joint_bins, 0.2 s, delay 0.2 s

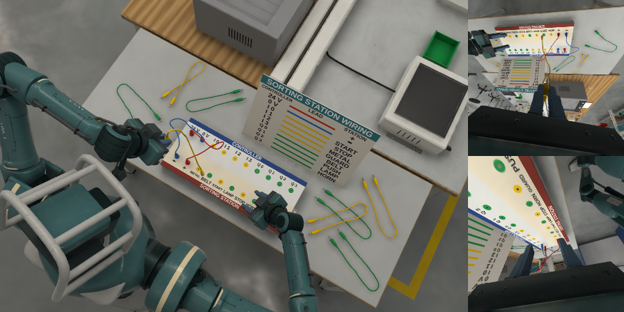R joints 35 88 -55 121 112 -47 -59, 357 -263 186, 17 62 -77, -97 26 0, 50. L joints 139 20 -87 115 112 -83 80, 324 -12 503, 46 -14 -87, 30 95 0, 10. Torso joints 475. Base. Camera 111 -325 1511, 25 13 -96, 49 -87 1

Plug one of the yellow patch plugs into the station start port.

128 128 128 128 128 128 128 115 129 114 128 117 127 130 129 0 128 128 128 128
